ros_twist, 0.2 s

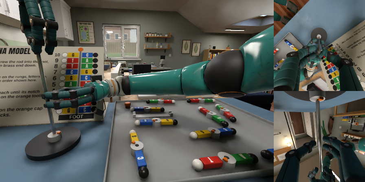R 530 41 125, -30 95 1, -95 -30 0, 16, tips 0 -17 145, 12 17 147, -12 16 147. L 530 44 243, 0 1 -100, 84 54 1, 15, tips 0 17 145, 12 -16 147, -12 -15 147. Base. Head -24 15. Camera 191 -38 217, 88 -39 -26, -40 -91 0

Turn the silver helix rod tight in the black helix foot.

right_twist: {linear: {x: 0.000, y: 0.000, z: 0.000}, angular: {x: 0.00, y: 0.00, z: 0.00}}
right_gripper: {position: 0.017}
right_thumb: {thumb_x: 0.000, thumb_y: 0.000, thumb_z: 0.000}
right_index: {index_x: 0.000, index_y: 0.000, index_z: 0.000}
right_middle: {middle_x: 0.000, middle_y: 0.000, middle_z: 0.000}
left_twist: {linear: {x: 0.010, y: 0.011, z: -0.001}, angular: {x: 0.00, y: 0.01, z: 2.15}}
left_gripper: {position: 0.015}
left_thumb: {thumb_x: 0.000, thumb_y: 0.000, thumb_z: 0.000}
left_index: {index_x: 0.000, index_y: 0.000, index_z: 0.000}
left_middle: {middle_x: 0.000, middle_y: 0.000, middle_z: 0.000}
cmd_vel: {linear: {x: 0.000, y: 0.000}, angular: {z: 0.00}}
head: {pan: 0.00, tilt: 0.00}
